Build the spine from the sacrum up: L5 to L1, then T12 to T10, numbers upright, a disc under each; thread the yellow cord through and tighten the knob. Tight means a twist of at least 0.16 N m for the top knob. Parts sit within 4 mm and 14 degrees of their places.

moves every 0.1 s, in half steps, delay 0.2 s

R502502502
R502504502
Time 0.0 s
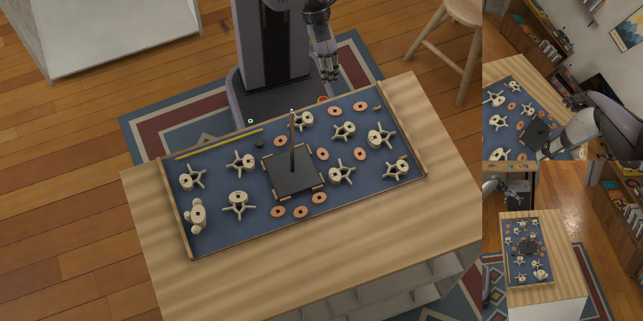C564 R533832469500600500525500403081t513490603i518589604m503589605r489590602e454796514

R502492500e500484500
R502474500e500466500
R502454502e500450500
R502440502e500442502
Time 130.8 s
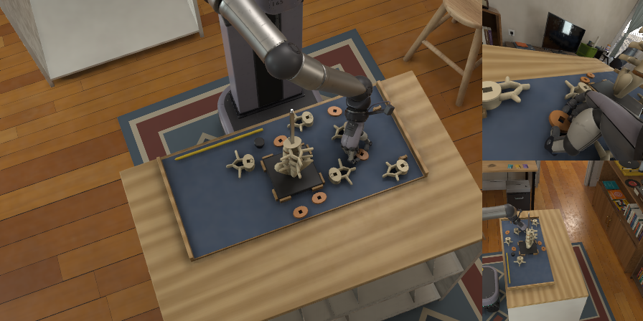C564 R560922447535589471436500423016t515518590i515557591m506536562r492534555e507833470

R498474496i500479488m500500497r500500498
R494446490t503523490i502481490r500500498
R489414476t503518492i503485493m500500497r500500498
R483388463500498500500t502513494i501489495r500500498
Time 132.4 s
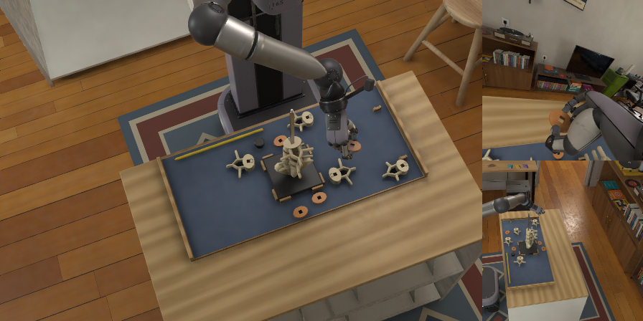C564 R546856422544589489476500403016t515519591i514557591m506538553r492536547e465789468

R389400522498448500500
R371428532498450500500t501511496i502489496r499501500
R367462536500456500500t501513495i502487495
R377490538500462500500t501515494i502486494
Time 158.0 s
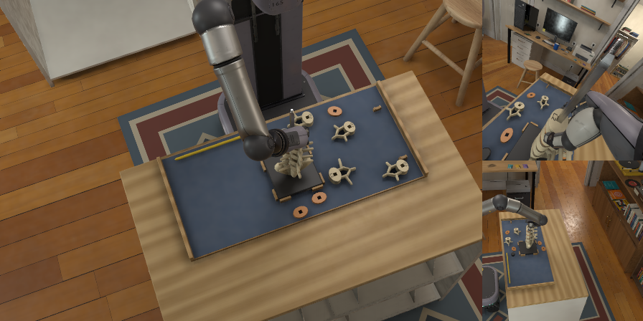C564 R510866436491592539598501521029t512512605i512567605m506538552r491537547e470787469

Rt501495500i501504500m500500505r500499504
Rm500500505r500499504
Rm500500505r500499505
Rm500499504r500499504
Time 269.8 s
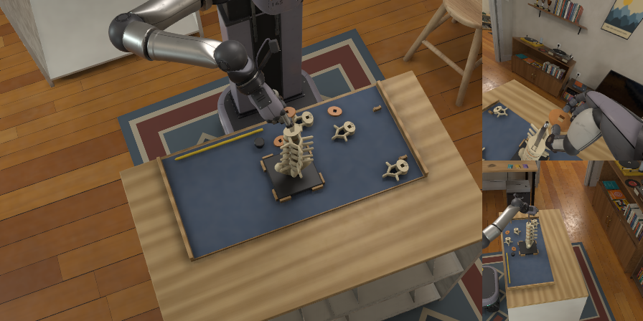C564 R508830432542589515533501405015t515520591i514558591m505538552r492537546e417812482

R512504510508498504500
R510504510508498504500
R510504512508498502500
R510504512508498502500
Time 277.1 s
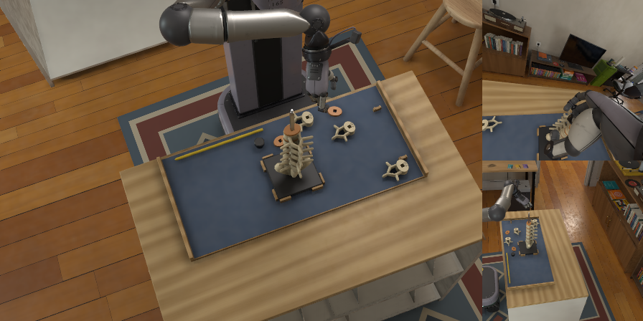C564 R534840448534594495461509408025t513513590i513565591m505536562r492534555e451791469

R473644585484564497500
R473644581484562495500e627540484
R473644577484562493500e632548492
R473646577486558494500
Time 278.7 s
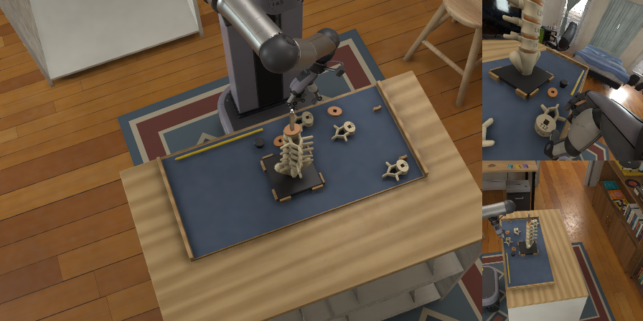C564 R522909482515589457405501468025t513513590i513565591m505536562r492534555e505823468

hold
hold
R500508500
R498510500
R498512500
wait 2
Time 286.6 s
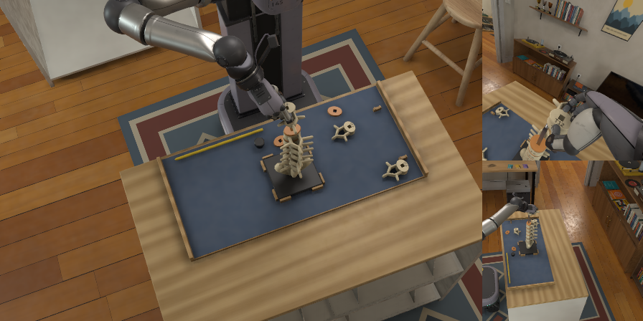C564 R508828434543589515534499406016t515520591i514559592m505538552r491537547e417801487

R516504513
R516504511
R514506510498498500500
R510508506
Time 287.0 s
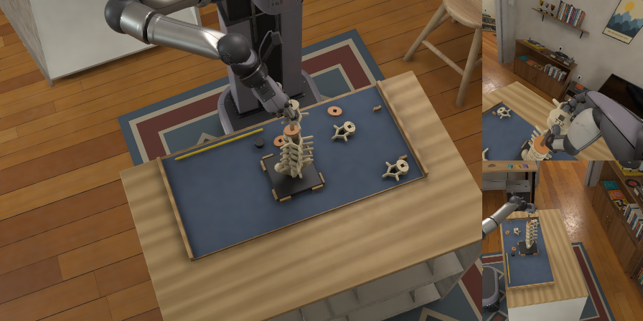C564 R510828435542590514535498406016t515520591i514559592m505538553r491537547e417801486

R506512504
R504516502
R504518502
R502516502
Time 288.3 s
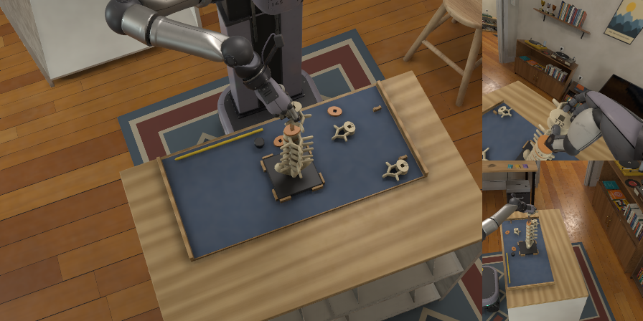C564 R512832436542590513536497407016t515520591i514559592m505538553r491537547e418801486

R506568502t501514495i502487494
R510582502t501517494i502485493
R510582500t501519492i503483491
R508570498t502522491i504481490
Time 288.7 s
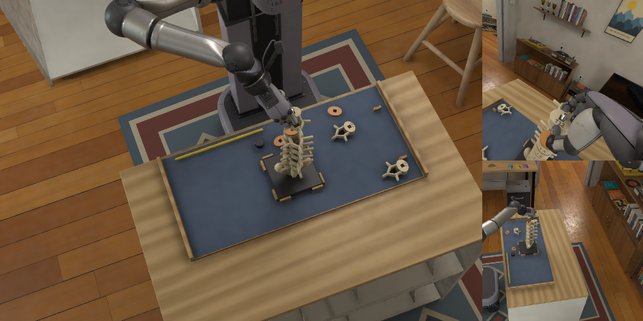C564 R512839436542590513536497407016t514520591i514558591m505538553r491537547e417803485

R506552498t503524489i505479488
R504540498t503525488i505478487
R504528498
R504520500
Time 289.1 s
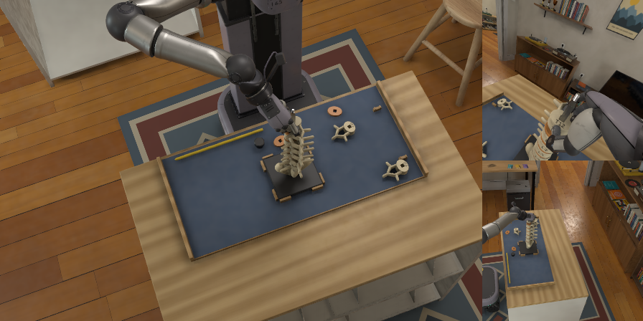C564 R512849436542590513536497407016t514520591i514558591m505538553r491537547e417805484

hold
hold
hold
hold
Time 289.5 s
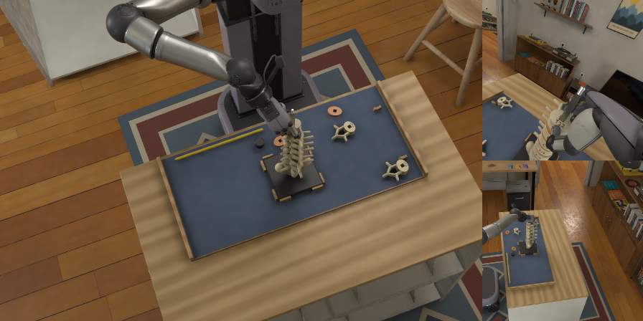C564 R512852436542590513536497407016t514520591i514558591m505538553r491537547e417806484

hold
R504502500
hold
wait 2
Rt501519492i503483492
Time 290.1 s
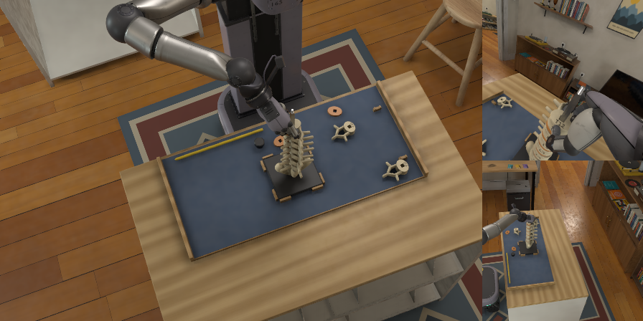C564 R512852436542590514536497407016t514520591i514558591m505538553r491537547e417806484

Rt500507498i501494498
R506504500t500499500i500501500
Rt500498500i500502500
Rt500496500i500504500
Rt500495500i500504500
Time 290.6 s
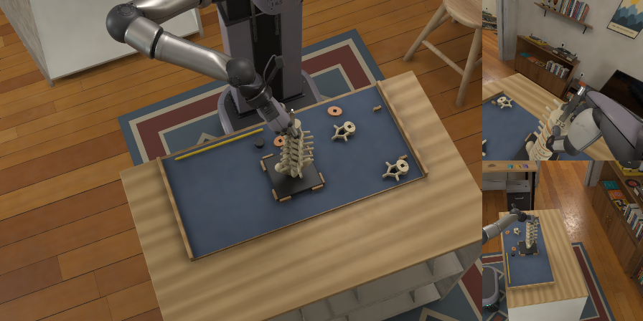C564 R512852436542590513536497407017t514519591i514559591m505538553r491537547e417806484

Rt499495500i499505500m500499504r500499503
R502502500t499498500m500498506r501497505
R500500500m500499507r501498505
R494488498t500501500m500500505r501499505
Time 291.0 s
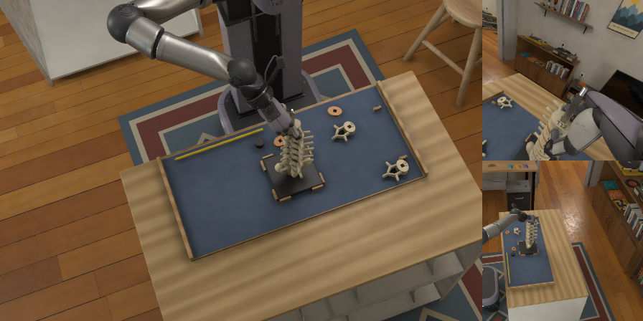C564 R512852436542590513536497407024t513514591i514564591m505537555r491536548e417806484

R480476495m500500504r500500504
R454466495500496504500
R428468500498490508500
R410502511496482514500
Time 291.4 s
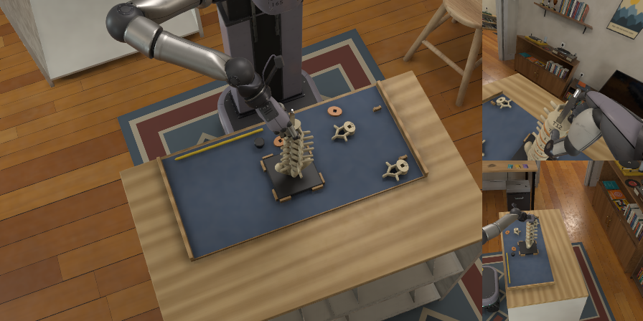C564 R510850435542590513536497407024t513514591i513565591m505536561r492534554e417806484

R405546525493476518500
R429598540491470520500
R460630551489466524500
R492650556487464524500
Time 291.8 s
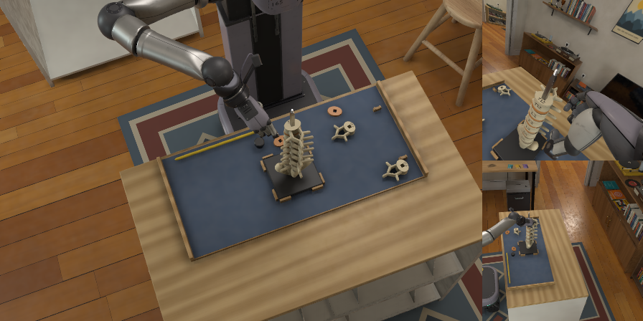C564 R496851437534593514545497411024t513514591i513565591m505536562r492534555e409814492

R512654558487464526500
R528652565485466524500
R538644571485468522500
R544630575487470518500
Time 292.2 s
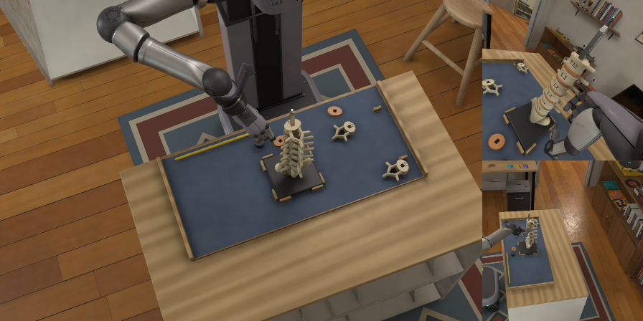C564 R493874445519597513561499421024t513514591i513565591m505536562r492534555e406822495

R546614572490474514500
R540598559492480510500
R535584545494486506500
R523562529
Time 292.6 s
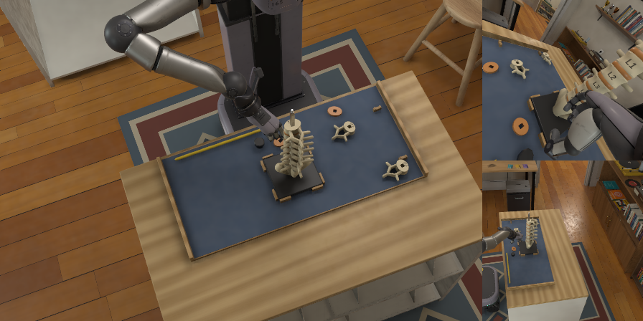C564 R499894456507599508573500431024t513514591i513565591m505536562r492534555e412819486

R513540516
R506522508
hold
hold
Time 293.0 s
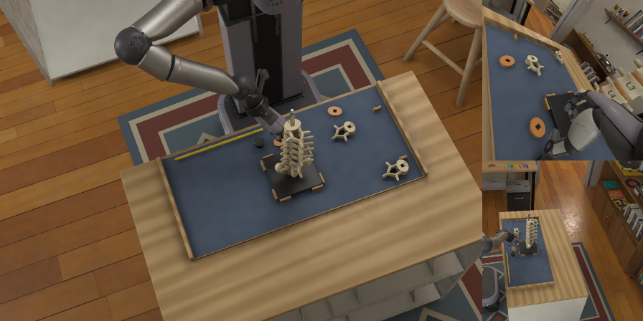C564 R502904460505600507576500435024t513514591i513565591m505536562r492534555e418822479

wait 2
R502502500t504501501i500502501m500500501
Rt523513503i500516505m499501513r500499506
Rt539531497i502533504m498526539r499507528
Rt540547484i507546493m498570537r496541545
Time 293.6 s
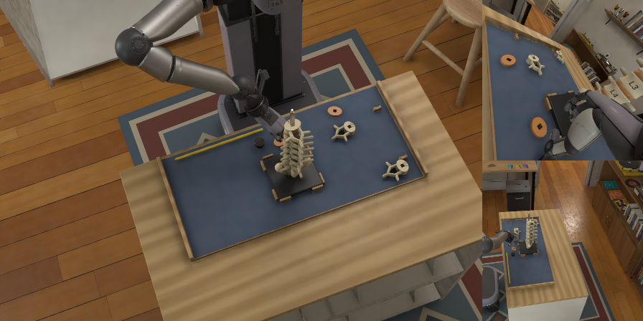C564 R502905461505600507576500435024t514514591i513565591m505536562r492534555e418823479

Rt521555472i506537487m499585513r494579527
Rt499547472i507520488m500566489r495581499
Ri504508494
Rt491511494i502500501m500507494
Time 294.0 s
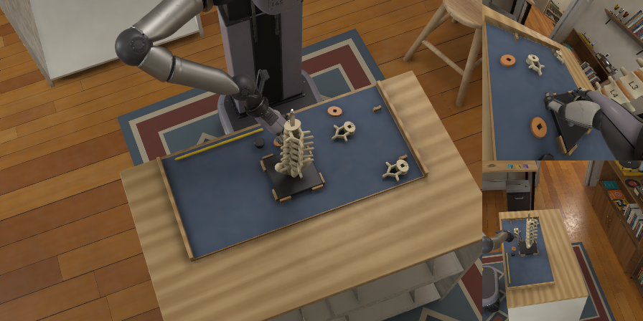C564 R502905460505600507576500435034t560557581i518611590m503595606r489570602e418823479

Rt496496505i496481515m500483510r500496502
Rt494483511i492454524m500443512r502459517
Rt485471511i493433518m501419485r504423501
Rt475463502i498440506m502434462r506425468
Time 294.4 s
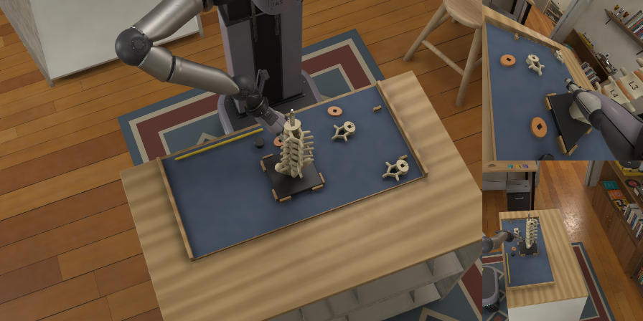C564 R502904460505600507576500435020t551584564i521614588m503620594r486619585e418823479

Rt475469495i501464498m502468461r505454459
Rt482478494i501486497
Rt491490497i500494498m500499493r500498491
Rt497497498i500495498r500499495
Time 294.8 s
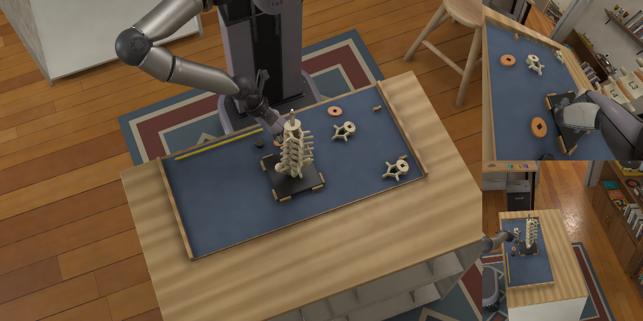C564 R502904460505600507576500435000t528549572i514545606m505538569r492535568e418823479

R500514502t498498498i500498499r500500496
R498538506i500499500r500501496e500524498
R496558508r500501498
R496566508
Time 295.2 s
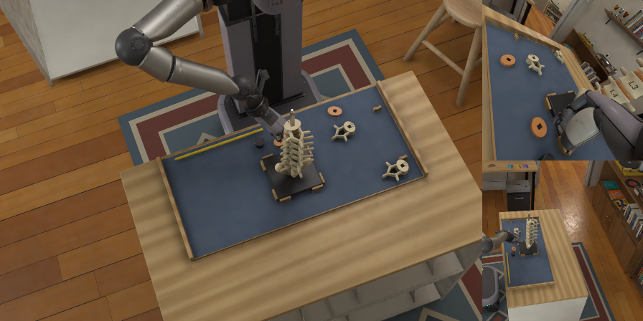C564 R502905460505600506576500435000t519539568i515539604m505537563r492533557e418823479

R498560506i500501500
R500548506
R502536504500502500500
R502524502
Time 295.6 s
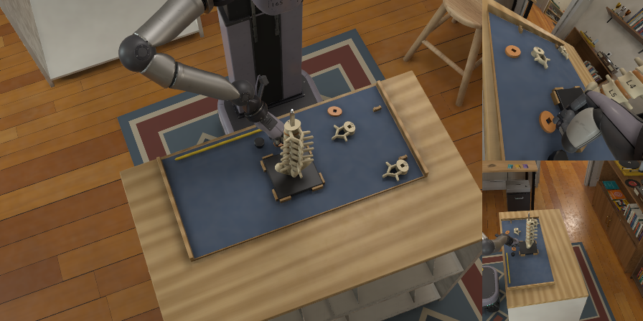C564 R501914461505600507576500435000t518537567i515539604m505537562r492534555e420828477

Ri500501501
R500510502
hold
Ri499503501
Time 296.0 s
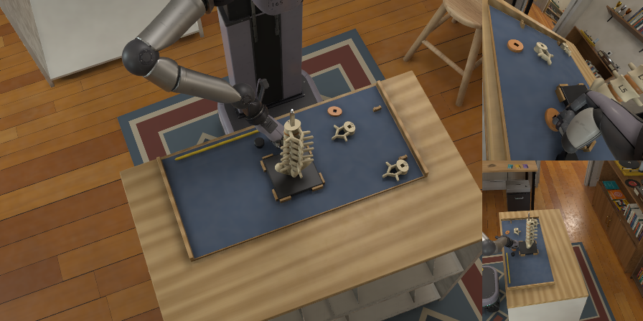C564 R502917462506600506575500434000t518537567i515538604m505537562r492534555e421830476

Ri499504501
hold
hold
R500508504i499505502
R504506504i499507502
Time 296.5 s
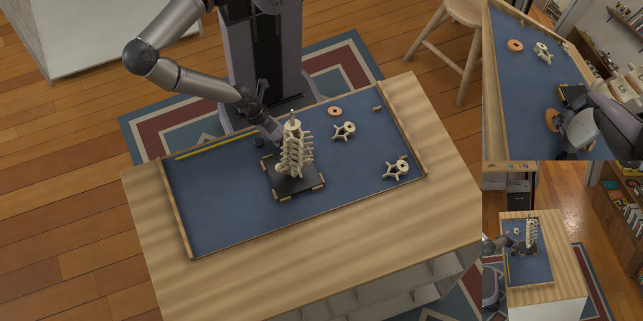C564 R502917461506600506575500434000t518537567i515538604m505537562r492534555e421830476

R512504508i499506502
R524504511i499504501
R538502513i499504501
R549502520
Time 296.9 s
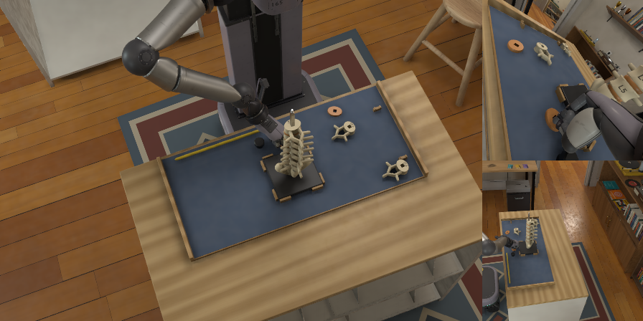C564 R502917462506600506575500434000t518537567i515540604m505537562r492534555e421830476

R559502524
R567502528i499505501
R571504528
R573504530
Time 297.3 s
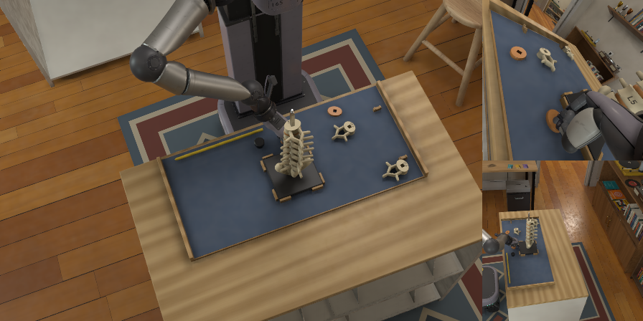C564 R508917464505600507575500434000t518537567i514540604m505537562r492534555e427832472

R567504528i499505501
R557502524
R541502517i499506502
hold
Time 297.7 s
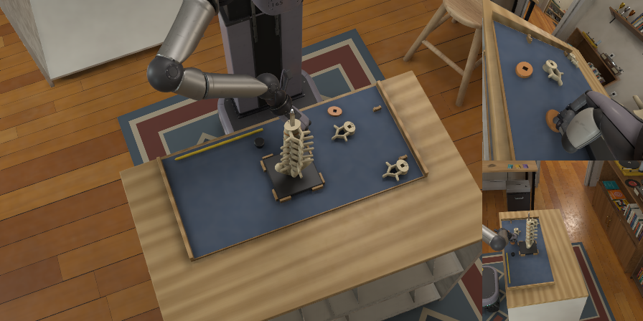C564 R519917469505600507575500434000t518537567i514540604m505537562r492534555e437835466

hold
Ri499502501
hold
Ri500501500
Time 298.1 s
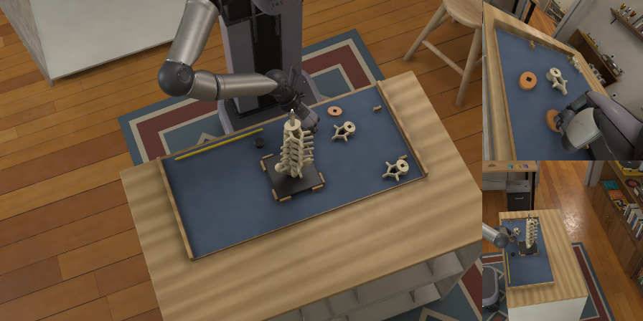C564 R524917471505600507575500434000t518537567i514544606m505537562r492534555e442836464

hold
R500492500504502496500i500501500
R498472498512504488500i500499500
R490456490523506479500
R481450477531510469500i500497499
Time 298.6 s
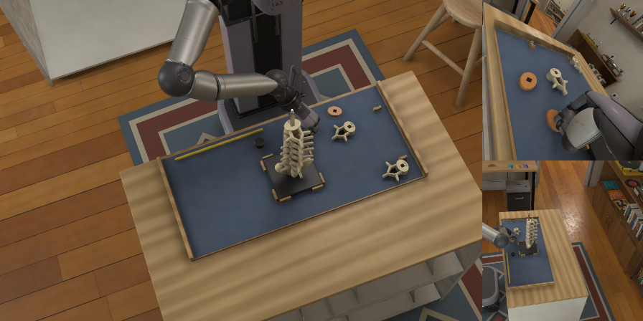C564 R524917471506600507575500434000t518537567i514544605m505537562r492534555e442836464

R477458471535512465500i501497499
R479478473533512467500
R487496482525510473500i500498500
R496510492517506483500
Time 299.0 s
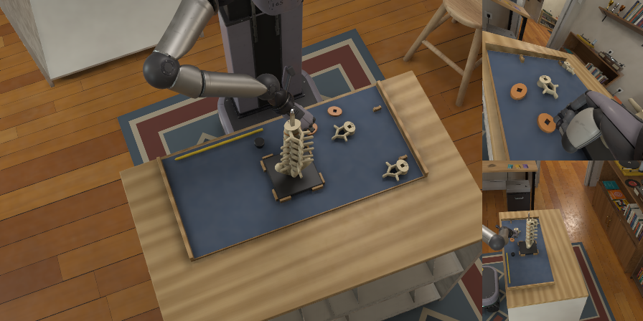C564 R522910469520596521572500431000t518537567i514541605m505537562r492534555e432831468

R500514498508504490500i500499500
hold
hold
hold
